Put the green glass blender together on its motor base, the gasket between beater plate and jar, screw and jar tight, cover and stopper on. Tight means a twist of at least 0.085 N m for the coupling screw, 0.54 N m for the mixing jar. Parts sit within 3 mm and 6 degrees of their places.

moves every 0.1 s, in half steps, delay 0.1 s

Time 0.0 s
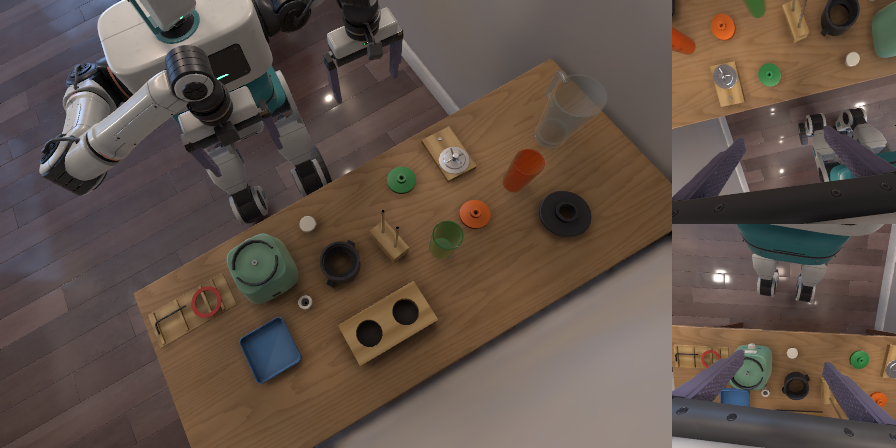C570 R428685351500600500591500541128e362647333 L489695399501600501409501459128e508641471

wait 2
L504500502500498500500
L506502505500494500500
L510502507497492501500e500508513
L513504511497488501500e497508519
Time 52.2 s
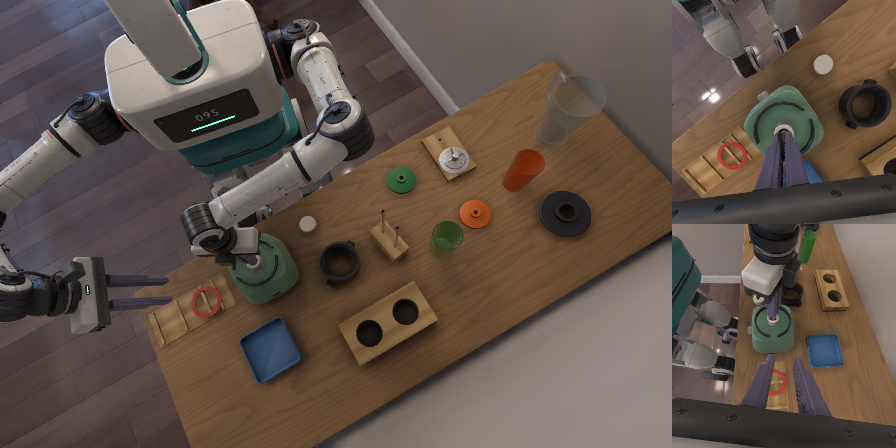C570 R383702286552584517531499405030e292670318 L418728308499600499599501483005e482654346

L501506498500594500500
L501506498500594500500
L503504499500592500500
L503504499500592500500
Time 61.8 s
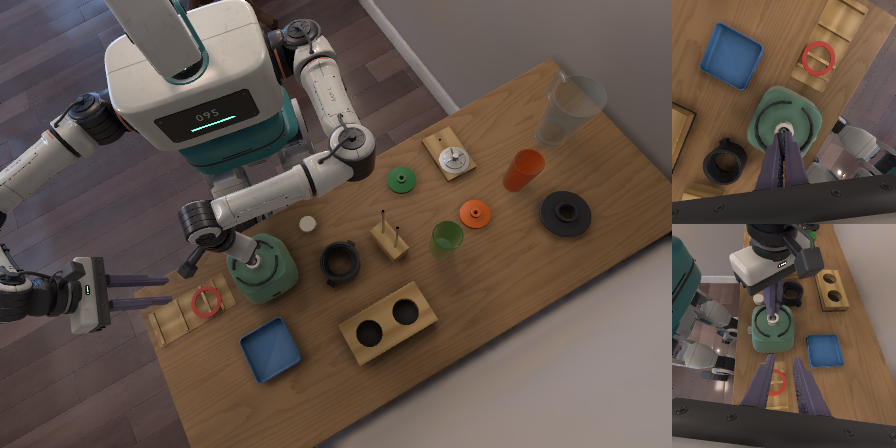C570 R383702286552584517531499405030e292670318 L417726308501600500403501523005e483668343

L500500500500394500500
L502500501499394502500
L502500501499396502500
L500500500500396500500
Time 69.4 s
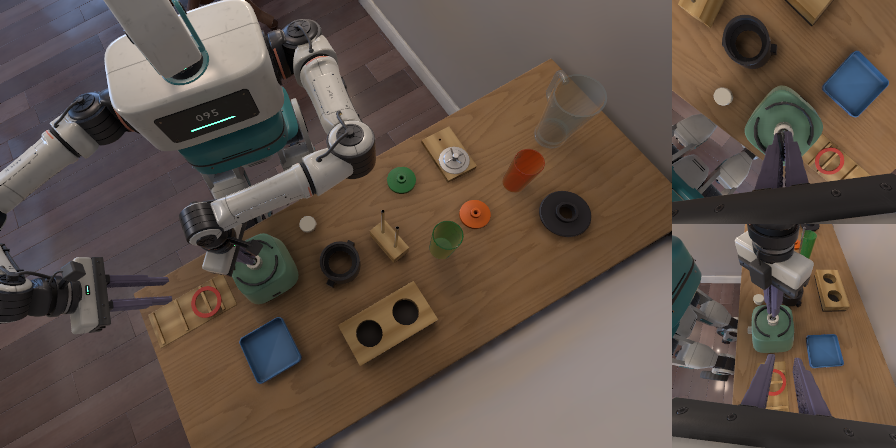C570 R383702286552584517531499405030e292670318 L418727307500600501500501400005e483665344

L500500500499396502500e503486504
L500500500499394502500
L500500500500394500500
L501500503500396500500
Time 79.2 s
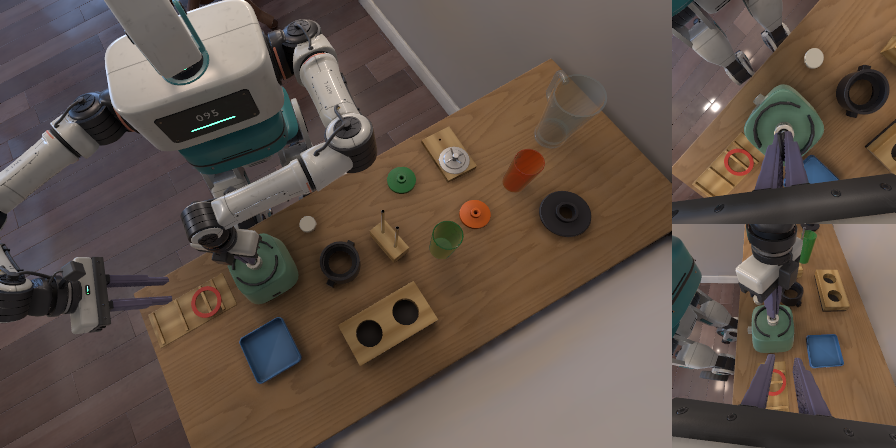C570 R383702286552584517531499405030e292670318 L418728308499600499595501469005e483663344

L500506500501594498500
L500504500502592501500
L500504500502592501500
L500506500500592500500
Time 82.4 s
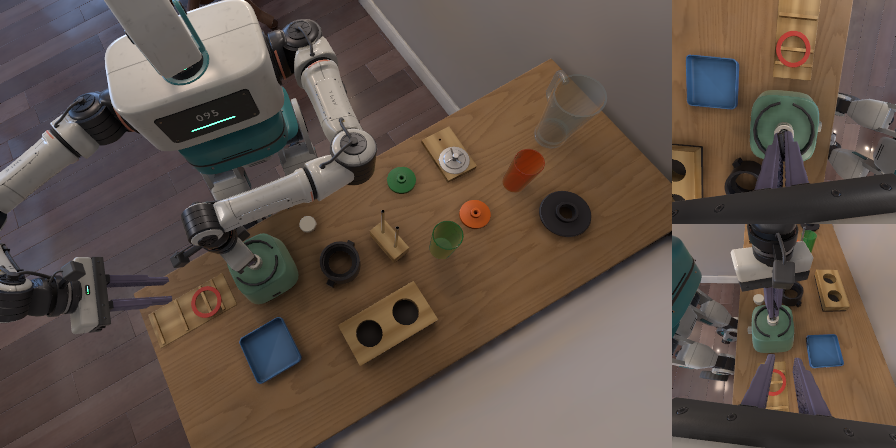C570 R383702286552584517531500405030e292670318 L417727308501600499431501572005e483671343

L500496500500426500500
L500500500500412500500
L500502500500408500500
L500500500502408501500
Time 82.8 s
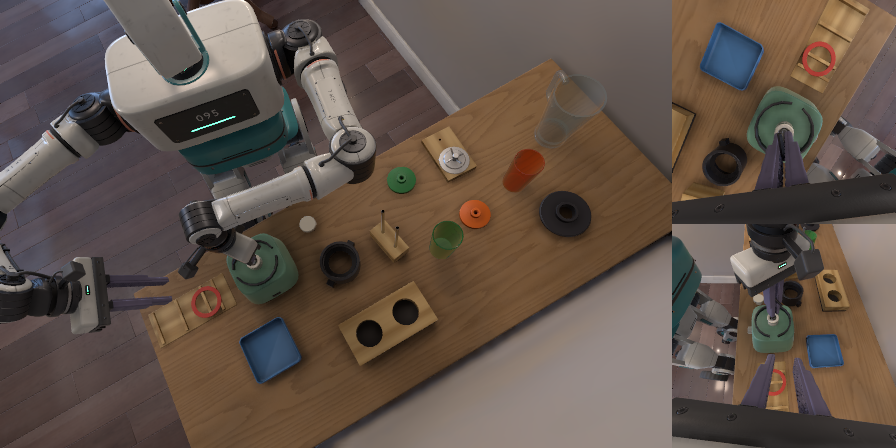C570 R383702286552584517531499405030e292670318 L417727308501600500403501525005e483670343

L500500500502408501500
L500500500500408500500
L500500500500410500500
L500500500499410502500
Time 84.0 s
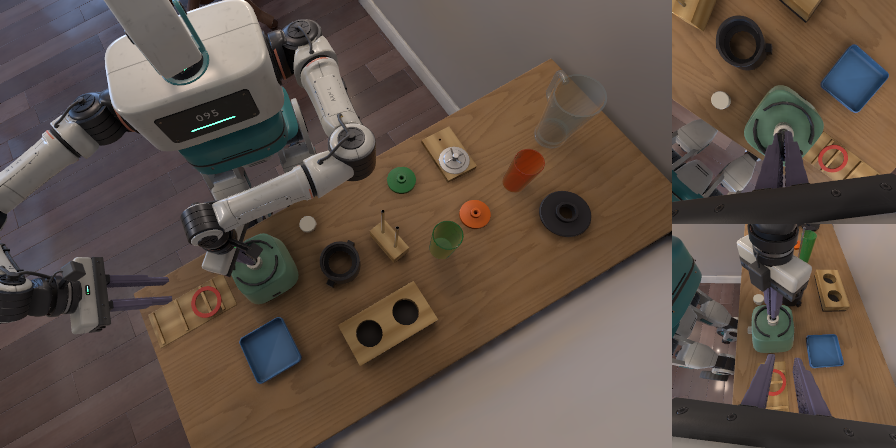C570 R383702286552584517531499405030e292670318 L417728307500600501474501403005e483668343

hold
L498502499500508500500
L498504499500524500500
L498504499500534500500
L498506499499538502500
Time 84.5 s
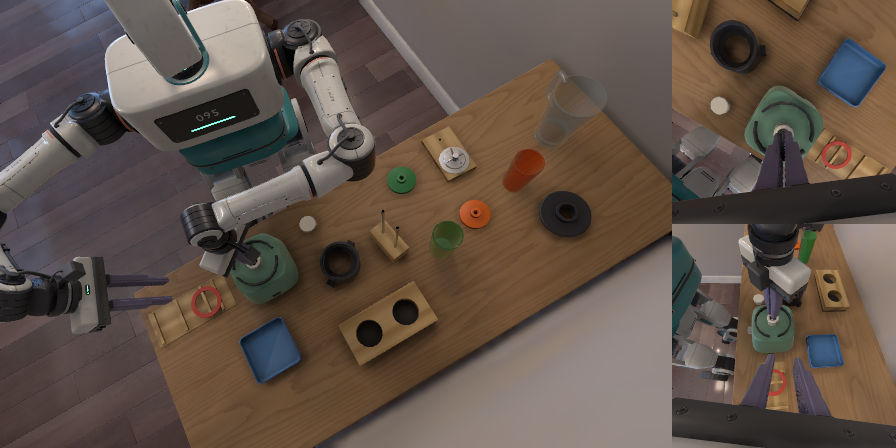C570 R383702286552584517531499405030e292670318 L417728307500600501460501408005e483668343

L498506499499538502500
L498506499500538500500
L498504499500538500500
L498504499500538500500
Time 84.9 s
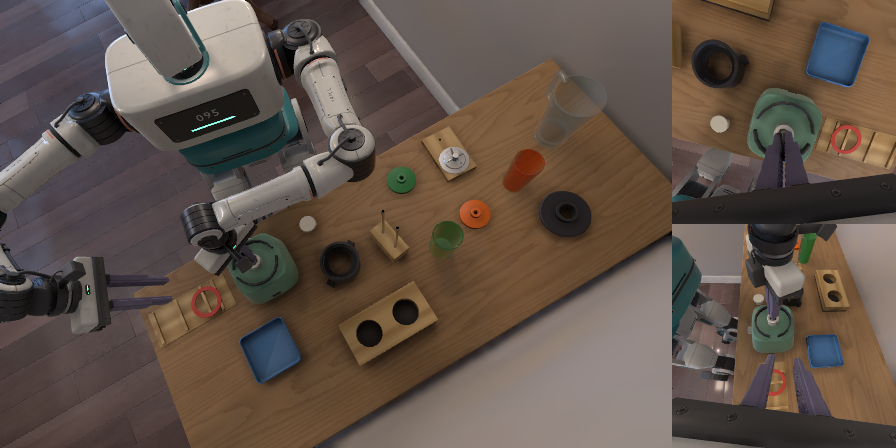C570 R383702286552584517531499405030e292670318 L417728308500600501435501424005e483669343

L498506499499538502500
L498504499499538502500
L498506499500538500500
L498506499500538500500
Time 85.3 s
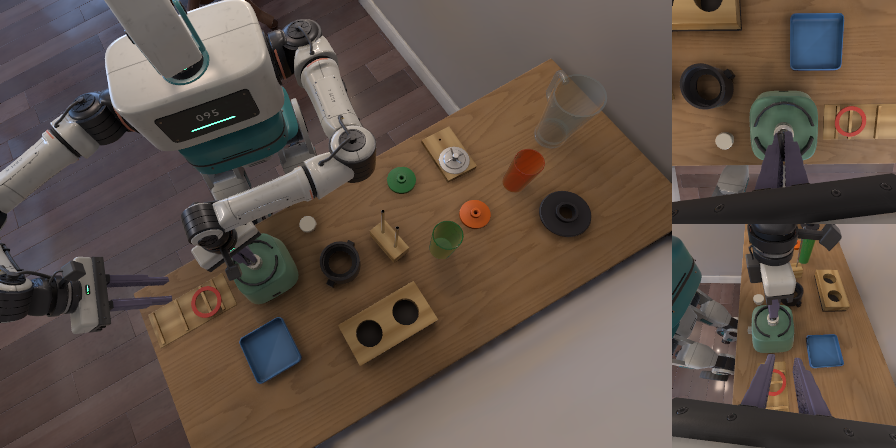C570 R383702286552584517531499405030e292670318 L417728308501600501416501445005e483669343

L498504499500538500500
L498504499500538500500
L498506499500538500500
L498506499499538502500
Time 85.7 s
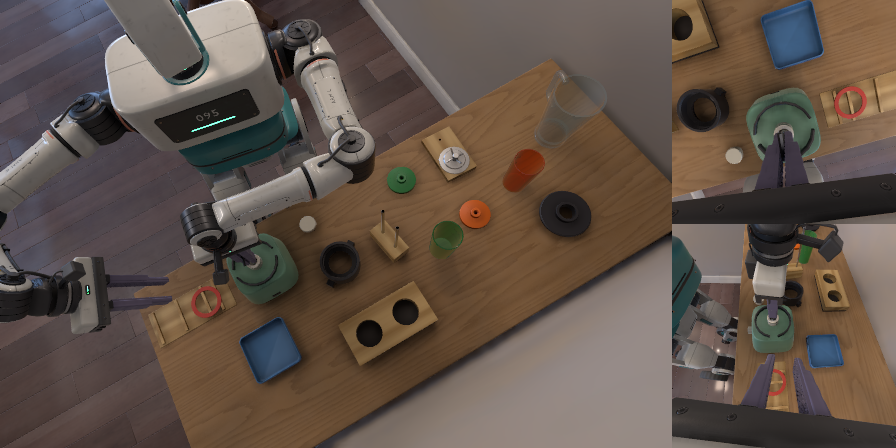C570 R383702286552584517531499405030e292670318 L417728308501600501404501471005e483670343

L498506499499538502500
L498504499500538500500
L498504499500538500500
L498506499500538500500
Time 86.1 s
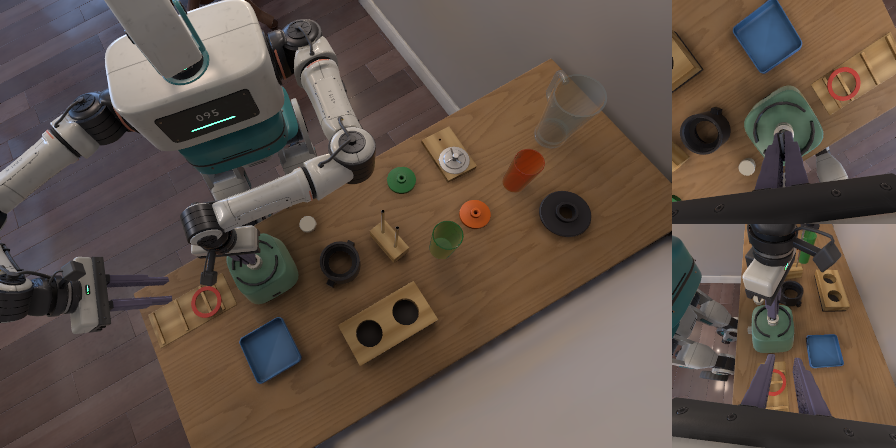C570 R383702286552584517531499405030e292670318 L417728308501600500400501500005e483670343

L498506499500538500500
L498506499500538500500
L498506499501538503500
L498504499499538502500
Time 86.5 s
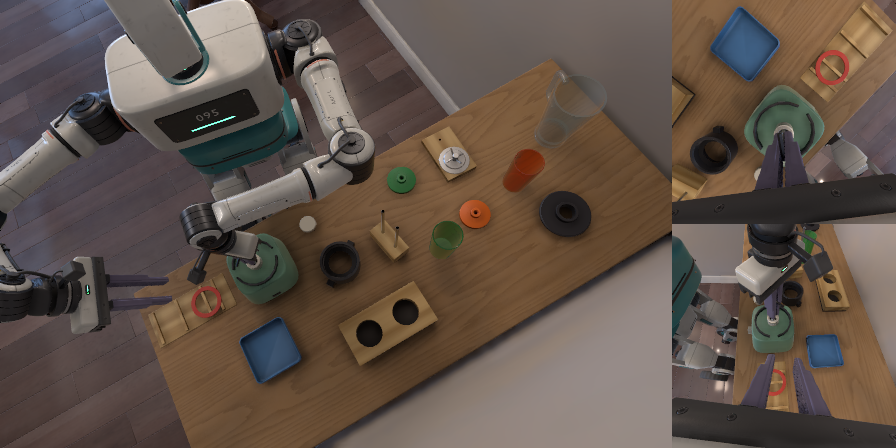C570 R383702286552584517531499405030e292670318 L417728308501600500404501528005e483671343

L498504499500538500500
L498506499500538500500
L498506499500538500500
L500502500499538502500
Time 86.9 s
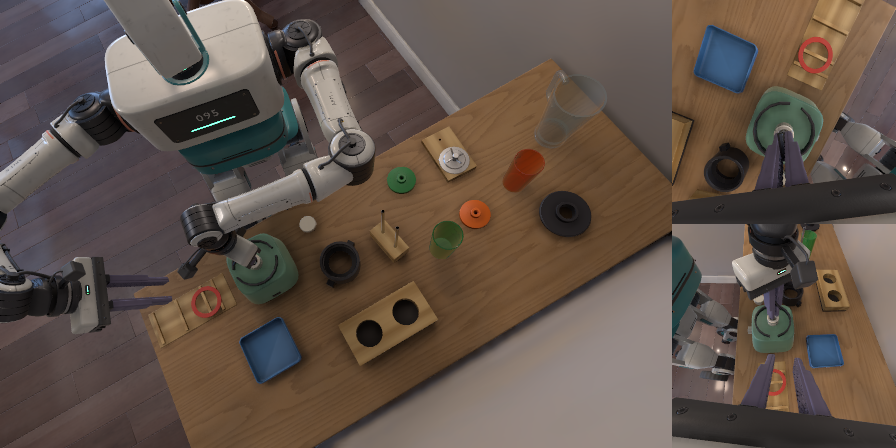C570 R383702286552584517531499405030e292670318 L417729308502600500416501554005e483672343

L500502500499538502500
L498504499500538500500
L498504499500530500500
L498504499500514500500
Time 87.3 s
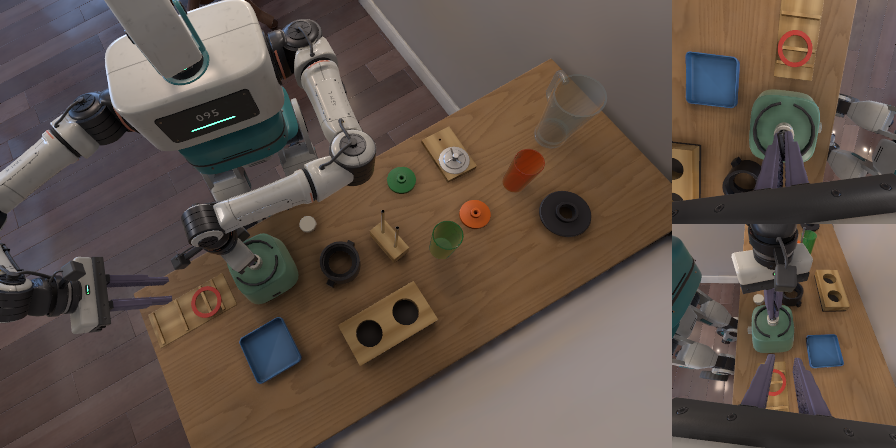C570 R383702286552584517531499405030e292670318 L417729308501600500433501574005e483672343

hold
L500500500
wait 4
L500500500500502500500
L498504499500516500500
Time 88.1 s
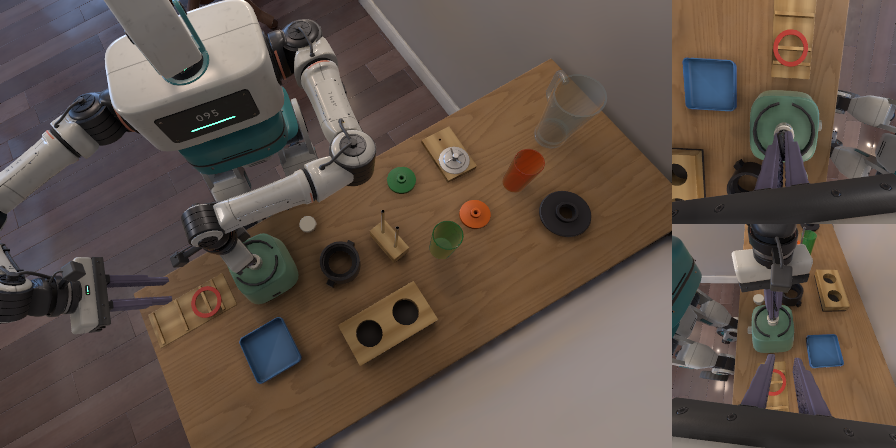C570 R383702286552584517531499405030e292670318 L417729308501600500434501575005e483672343

L498506499500526500500
L498508499500518500500
hold
hold
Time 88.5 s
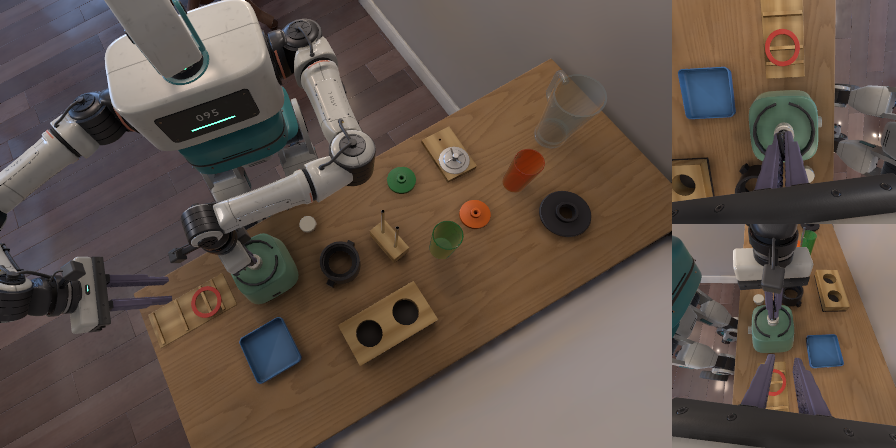C570 R383702286552584517531499405030e292670318 L417729308501600500444501583005e483672342

L499508497500496500500
L499508497500488500500
L499508497500482500500
L499506497499482502500
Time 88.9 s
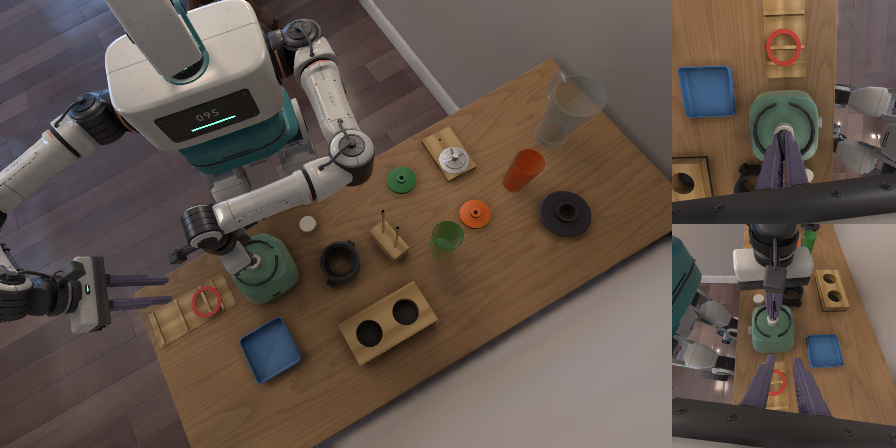C570 R383702286552584517531499405030e292670318 L417729308502600500439501579005e482672342

L499504497499486502500
L501496498
L498482499498496499500
L497466501498496499500
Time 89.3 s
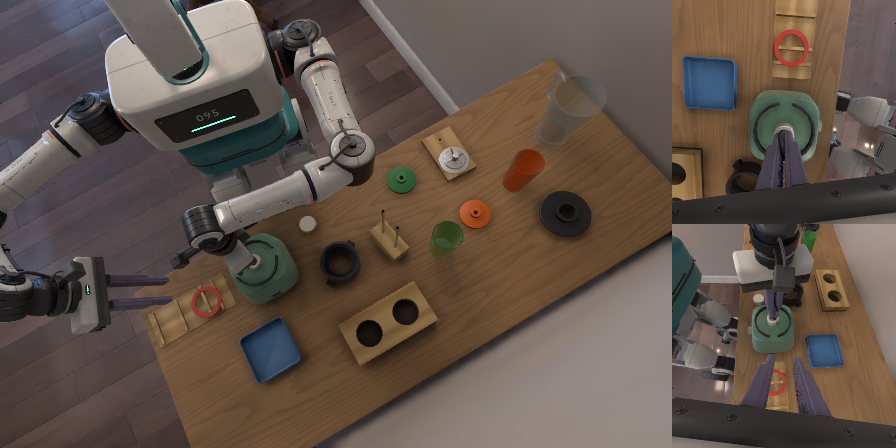C570 R383702286552584517531500405030e292670318 L417728308501600500433500574005e482671343

L499460502499492502500
L504464502500482504500
L507472499499462506500
L508478497499442511500
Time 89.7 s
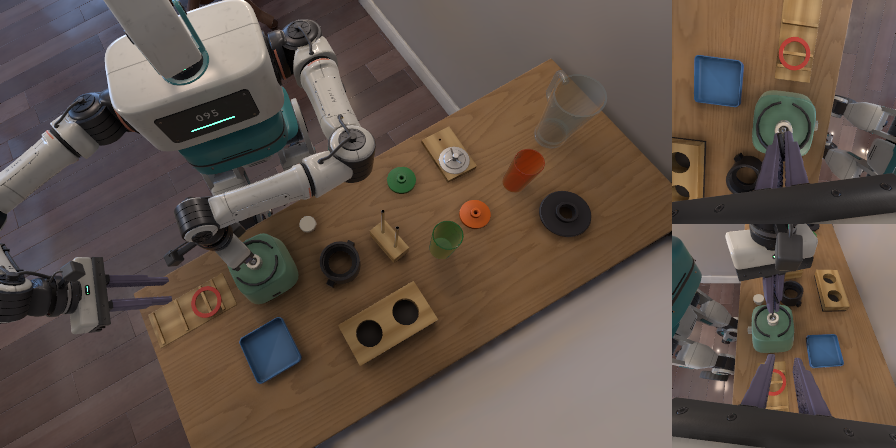C570 R383702286552584517531499405030e292670318 L417720308499600499425500566005e484668344

L511484496502428514500
L512488495503420517500
L512490495505418518500
L513490497507416517500
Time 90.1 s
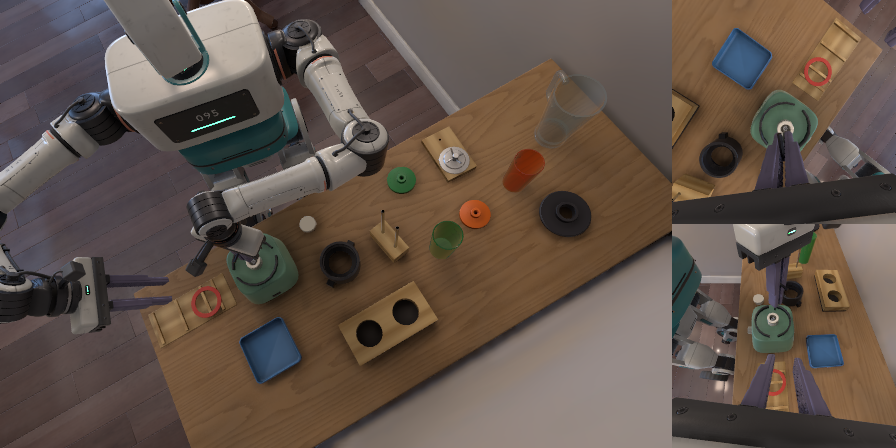C570 R383702286552584517531499405030e292670318 L419717307489599497402490515005e492668347

L512488499511416519500
L511486496513418520500
L512486495514420520500
L511488496516418521500
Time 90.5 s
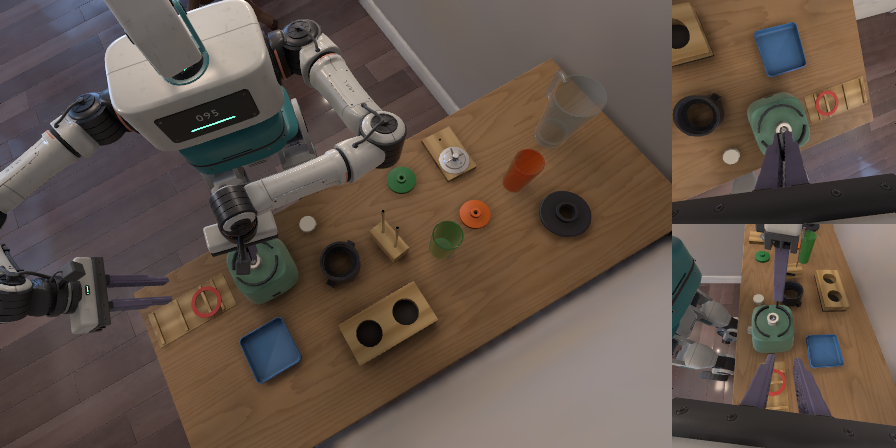C570 R383702286552584517531499405030e292670318 L422714306478597494415477452005e499669351

L512488499518418522500
L512486499521420521500e532496525
L511486496524422523500
L511486496526424524500
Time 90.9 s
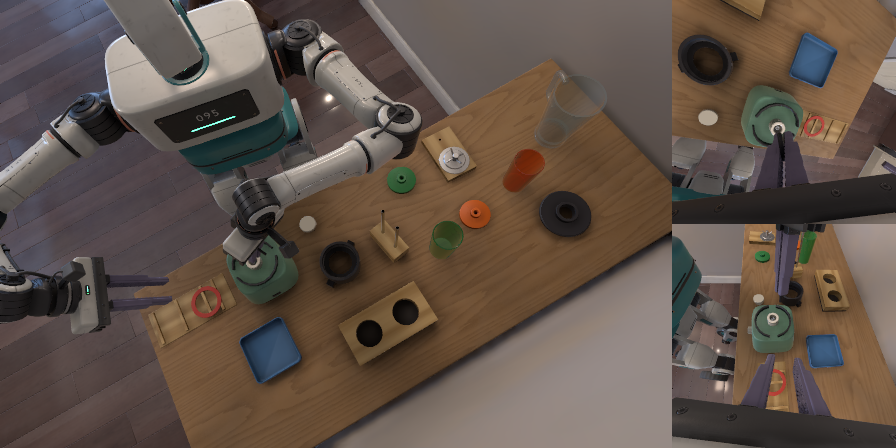C570 R383702286552584517531499405030e292670318 L425711305466594490464477409005e506669357

L512486495528424525500
R502500501500500500503 L512484495530424526500
R513498504501500498500 L513486497531424527500
R530496511502500496500 L513486497534426526500
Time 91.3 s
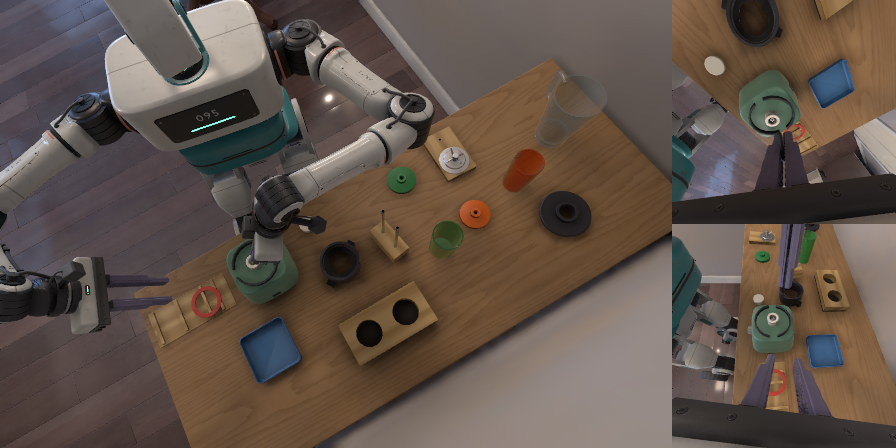C570 R383702286552584517531500405030e293670318 L428708304455588487524498403005e512671362

R560492518502500492495 L513486497536428527500
R585490526504500488500 L513488497538430528500
R601488530505500485500 L513488497540430528500e525500530
R607486533505500485500 L513486495541432529500e522496529
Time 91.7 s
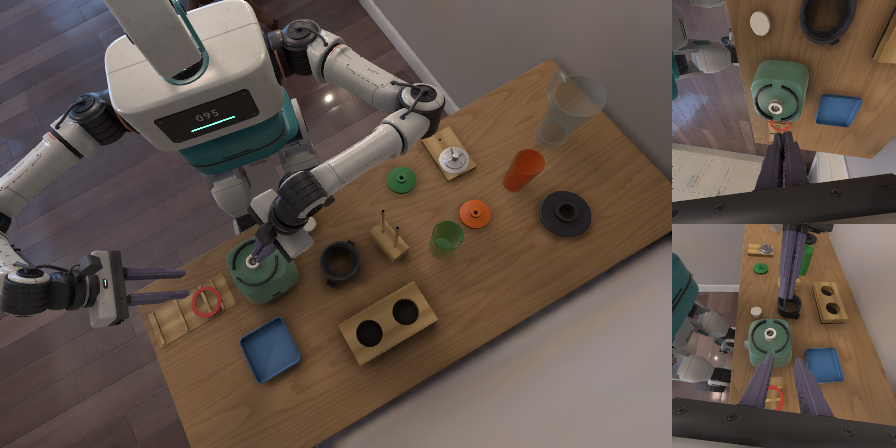C570 R399700291557580519531500405028e299670313 L430705304445582483568532434005e517671368

R599488535503500484500 L513486495545434531500
R590492535503500484500e534498481 L513486495546436529500
R576502526504500488500 L510486498544440528500
R563514518502500492500 L507486499540448527500
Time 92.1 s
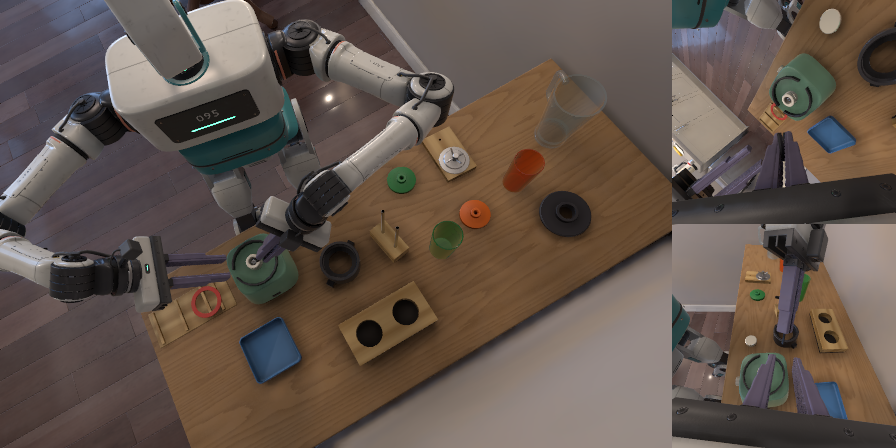C570 R420698298566572522532499405028e309669308 L433702303437574479577563489005e521672374

R551528514 L508492497531462520500
R540532513 L504494497519476512500
R527528509 L502496501509490504500
R515520505 L500498500504498502500
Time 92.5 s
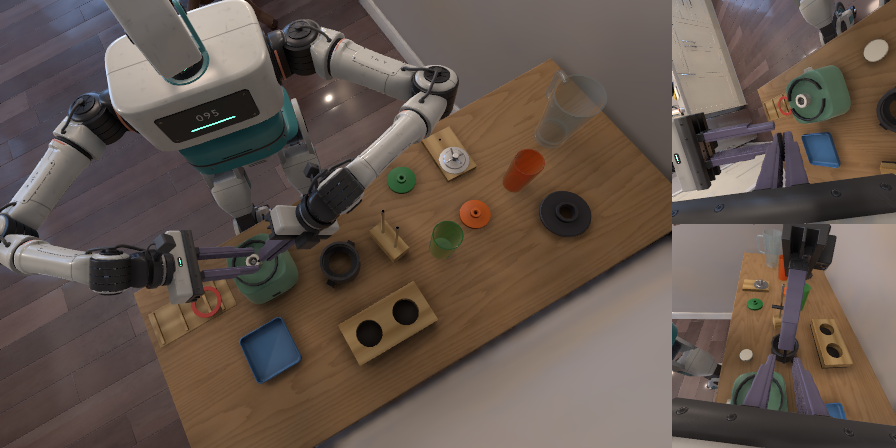C570 R431704302567571522532499405028e314672305 L434700303433570477567571521005e523672376

R508510502
R503504499500500500472
R500500500
hold
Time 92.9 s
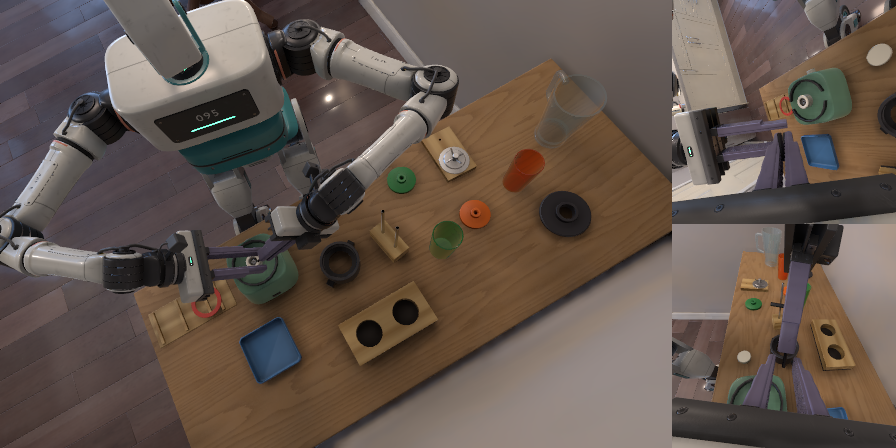C570 R432706302567571522532499405028e315672305 L434700303432570477566572522005e523672376

hold
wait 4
L502500501500500500522
hold
hold
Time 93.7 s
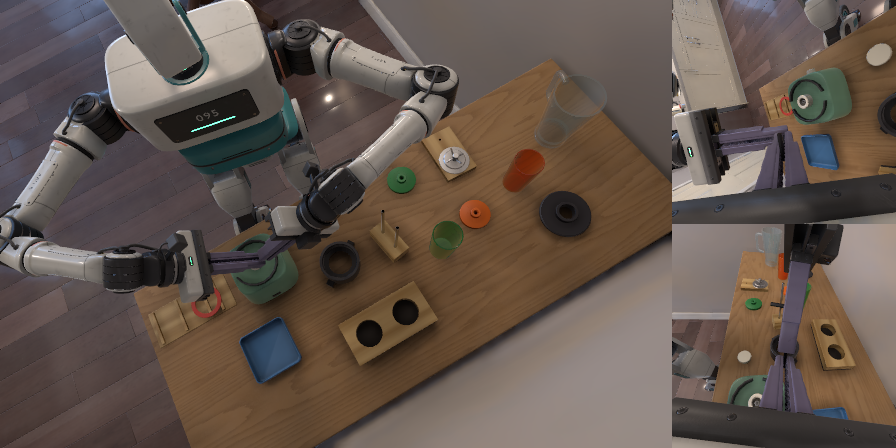C570 R432706302567571522532499405004e315672305 L435700303432570477566572522005e523672376

R498500499 L500502500
hold
L500500500
hold
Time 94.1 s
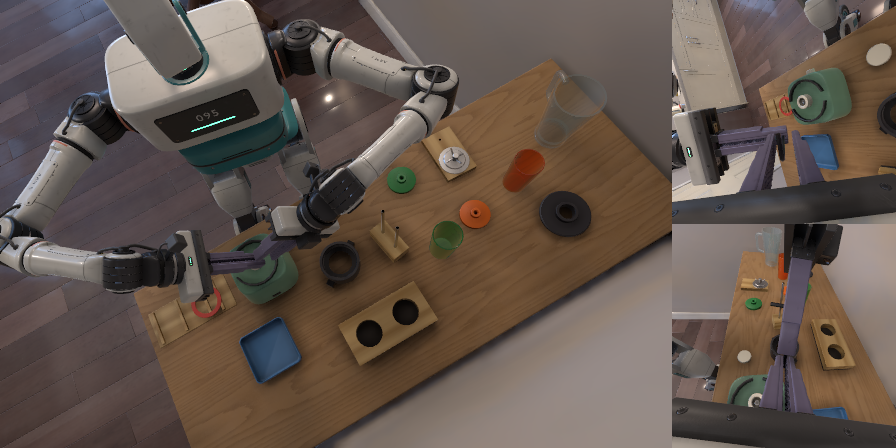C570 R432706302567571522532499405004e315672305 L435700303432570477566571522027e523672376

hold
L507492504
L517484506
L532468511
L546456516
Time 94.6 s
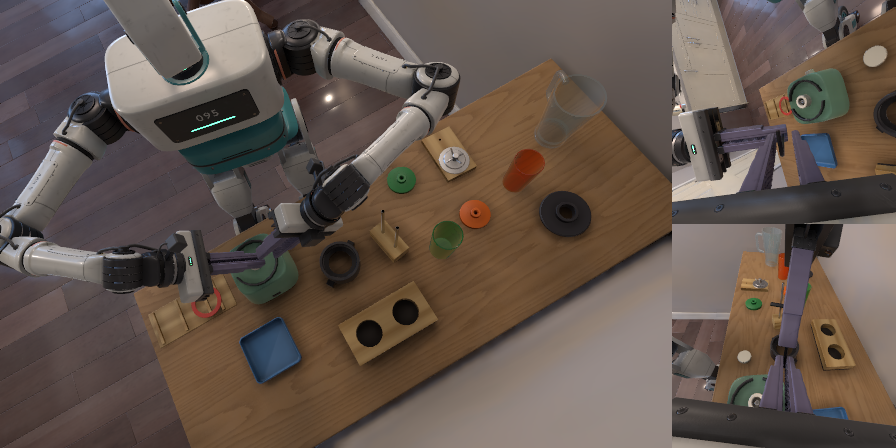C570 R432706302567571522532499405004e315672305 L439696304432570477566572522027e524671378

L553460515498504495500
R498500499499500502500 L554478513497508487540
R485502499498500508500 L547516512495514478540
R470504501496500518500 L544552511492522467540
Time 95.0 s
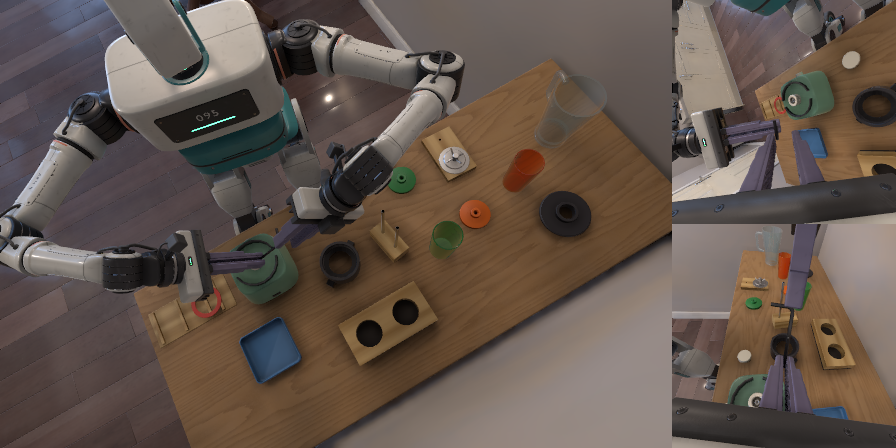C570 R431706302565573522532499405004e315671305 L450692308438576479574565516027e526669382

R449506499489500532500 L540584509492530458540
R428508500485500544500 L540606509494536453540
R413508500484500555500 L539612508494538453540e487504476
R407504499482500558500 L537608507496538454540e486500475
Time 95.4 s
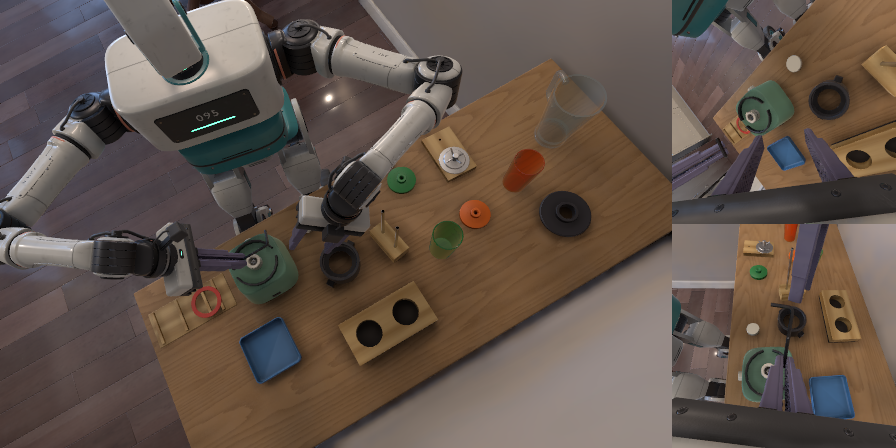C570 R415708302540591513532500405004e316661306 L459714310462592488593537491067e524670378

R411500499483500556500 L536604509501540453540e481510466
R421500501484500550500 L534600508503538457539e477512462
R441500498489500537500e523462507 L530588508506532465500
R463498498493500523500 L525570508504526473500
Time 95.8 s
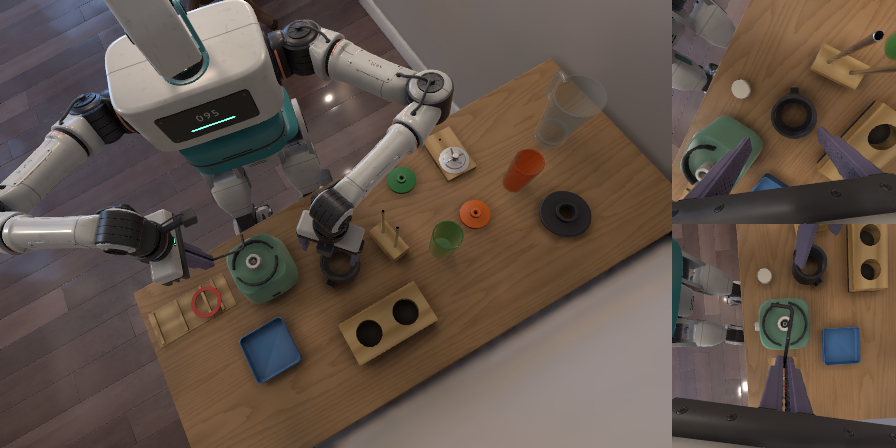C570 R398708301505600501532499405004e321651308 L466736311491600498593508464119e519672371

R483498498496500512500 L515550505503516484500
L505534503502508492500
R500500500 L502520501
L500514500
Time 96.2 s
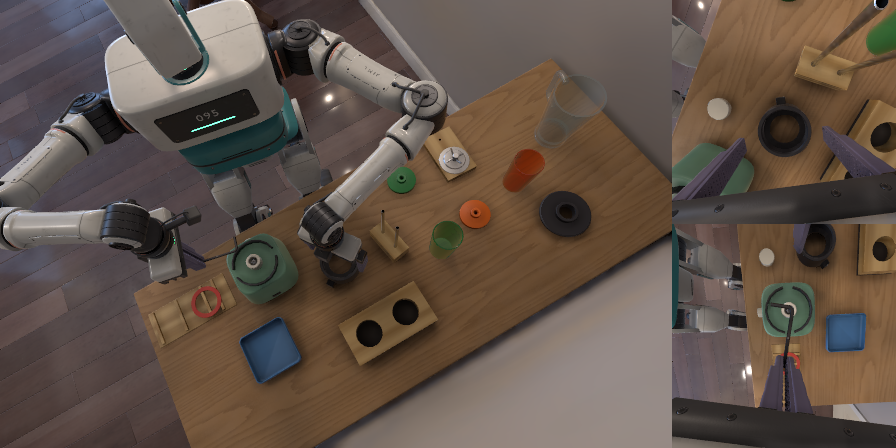C570 R396708301500600500532500405004e322650308 L468744312499600500590501456125e518674368

L501510498
L499508497
hold
hold
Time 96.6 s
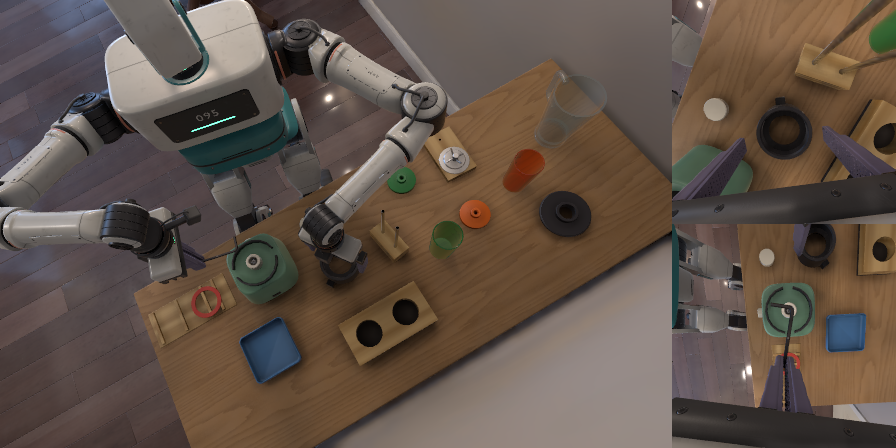C570 R396708301500600500532500405004e322650308 L469746312499600500590501456125e518675368

hold
L499504502
L499512502
L500520500500502500500
L501526498500504500500
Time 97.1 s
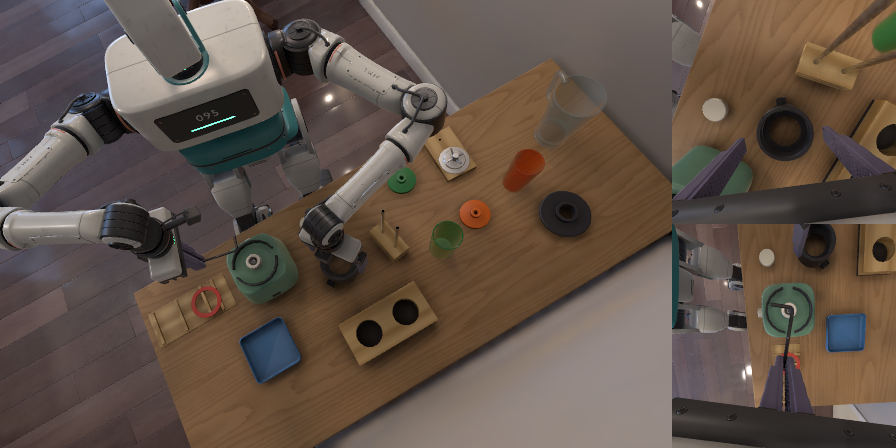C570 R396708301500600500532500405004e322650308 L468749312499600500590501456125e518676368

L503534499
L503540499
L501542498
L498538499
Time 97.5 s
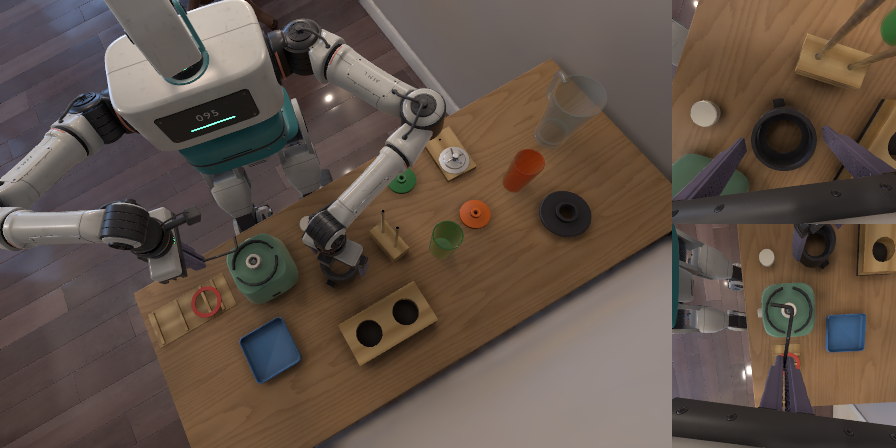C570 R396708301500600500532500405004e322650308 L469757312499600500589501455125e518680368

L498526499
L500514500
L500506500
hold
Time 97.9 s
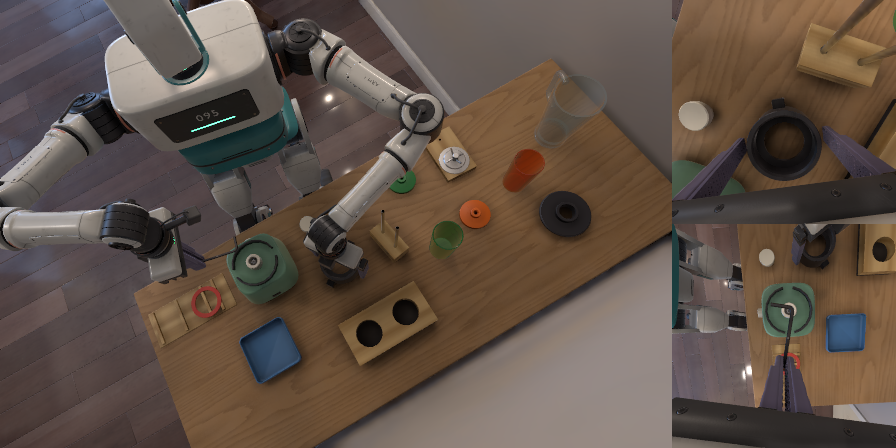C570 R396708301500600500532500405004e322650308 L469761312499600500589501455125e517682368

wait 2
L500498500500500500460
L500498500500500500460
L500500500500500500460
hold
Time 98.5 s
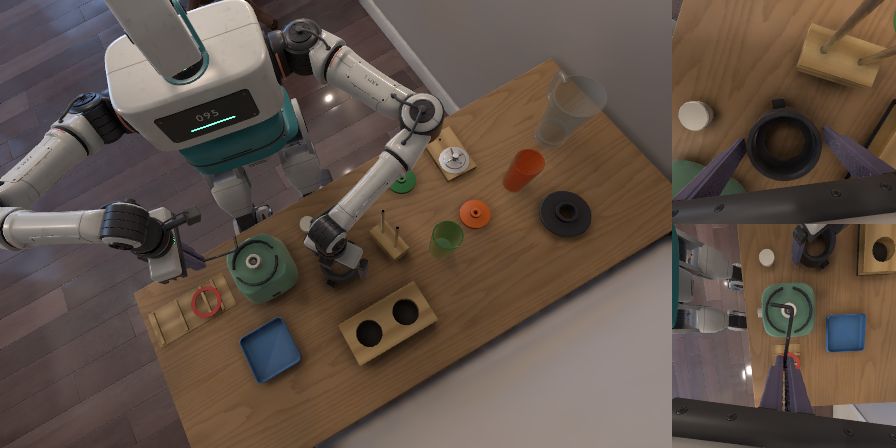C570 R396708301500600500532500405004e322650308 L469761312499600500589501455125e517682368

hold
L500500500500500500460
L500500500500500500490
L500500500500500500490
R498504499500506500500 L500496500500500500490
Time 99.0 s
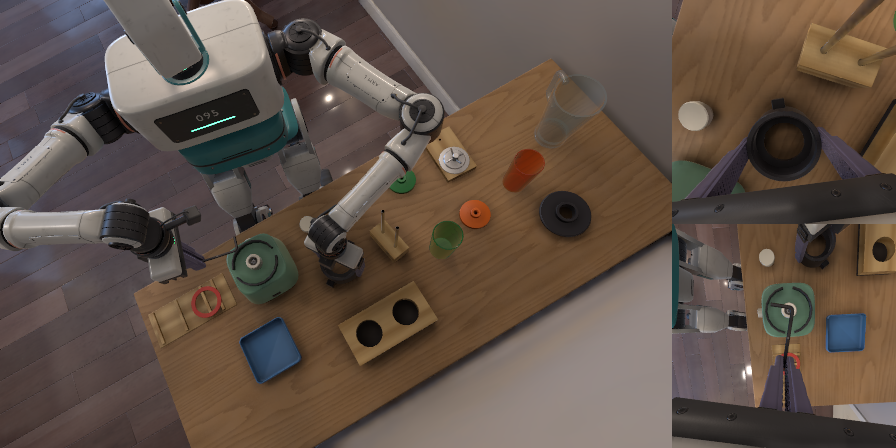C570 R396708301500600500532500405004e322650308 L469761312499600500589501455104e517682368

R493510496500516500500 L500492500
R484520492500534500500 L500482500
R474532489500554500500 L500472500
R470540488500570500500 L500460500
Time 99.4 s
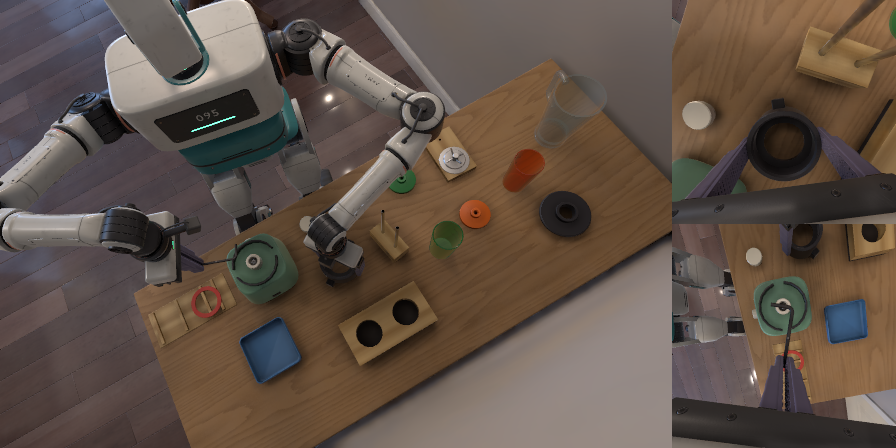C570 R393712299500600500506500400004e319651309 L469757312499600499589501455104e518680368

R470546483500580500500 L501450498
R469548480500584500500e472510506 L501438498
R467548481500584500500e471510508 L502424501
R466546483500584500500e471512508 L502414501
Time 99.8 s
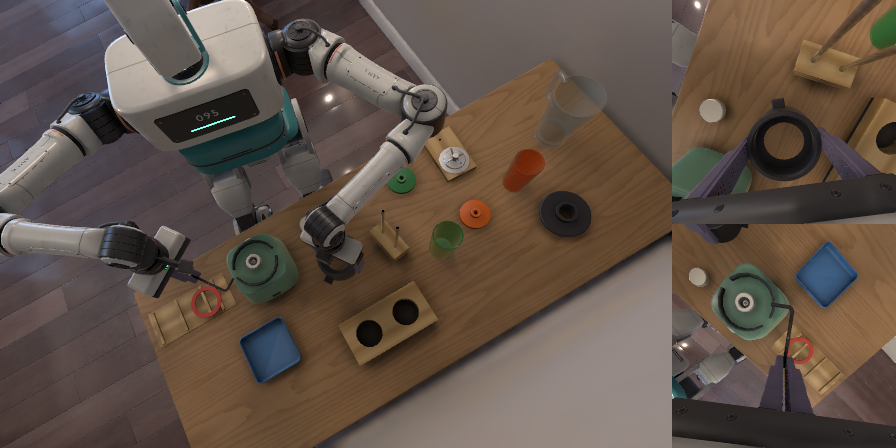C570 R386723296500600500446500416004e313654310 L469743311499600499589501455104e518674369

R466546483500586500500e471514508 L501414498
R468546484500586500500e474514507 L502428496
R470548485498584499500e479514507 L500450500
R470546485498584499500 L500474500
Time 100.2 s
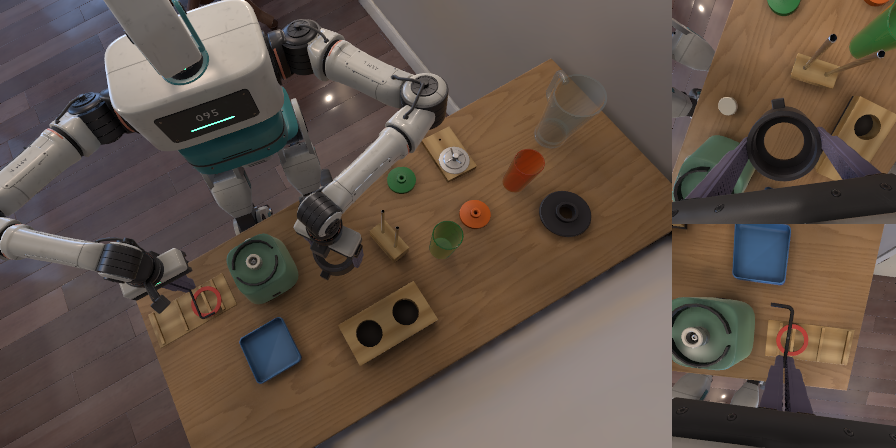C570 R379734292500600500406500467004e307657312 L469728311499600500589501455104e517668369

R469544482500586500500 L500490500
R465544481500586500500
R465544481500584500500
R467544481500584500500
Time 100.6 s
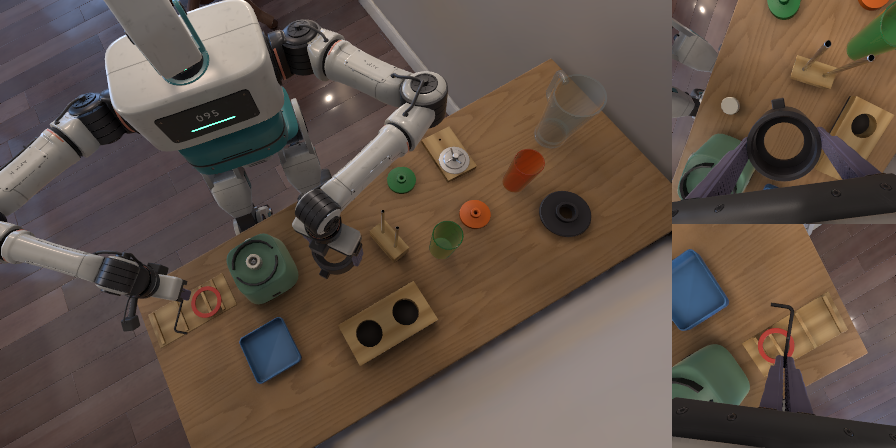C570 R372743288501600500405500532004e302662313 L469726311499600500589501455104e517667369

R469546482499584502500e489512504
R472544484499578502500e492510503
R474538489500566500500e488512505
R480534495500548500500
